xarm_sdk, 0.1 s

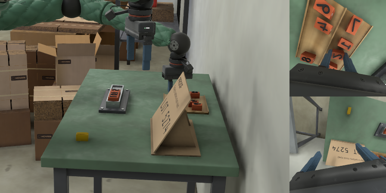R 622 -401 279, 0 0 -100, 0 100 0, 110. L 933 -55 32, 0 0 -100, -98 18 0, 36. Camera 98 -1664 625, 38 87 -32, 92 -39 4
right.set_servo_cartesian([622.4, -400.6, 278.9, 179.9, -0.1, -180.0])
right.set_gripper_position(850)
left.set_servo_cartesian([932.8, -54.9, 31.9, -179.8, -0.1, -100.3])
left.set_gripper_position(277)

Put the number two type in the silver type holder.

right.set_servo_cartesian([622.7, -400.7, 278.7, 179.9, -0.1, -180.0])
left.set_servo_cartesian([931.7, -54.1, 55.0, -179.9, -0.1, -101.8])
left.set_gripper_position(200)
